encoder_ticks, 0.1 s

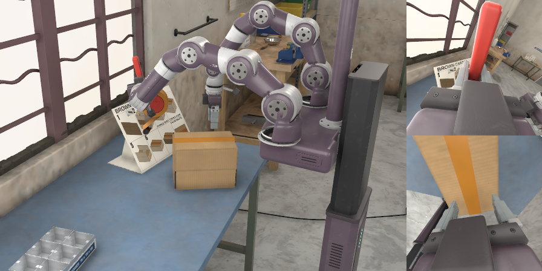R joints -11 21 38 89 0 32 -23, 439 -115 1032, 1 0 -100, 55 -83 0, 80. L joints 5 52 17 71 -69 -71 50, 670 42 1200, 55 -84 -3, -81 -54 23, 26. Torso joints 843. Base. Camera -338 1464 1718, 42 -82 -39, -88 -47 2
1923,2282,2484,3062,2052,2408,1786,80,2102,2637,2241,2852,1267,1242,2621,26,843,0,0,2048

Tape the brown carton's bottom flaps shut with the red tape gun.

1922,2282,2485,3062,2050,2407,1788,80,2103,2637,2241,2853,1268,1239,2624,0,843,0,0,2048
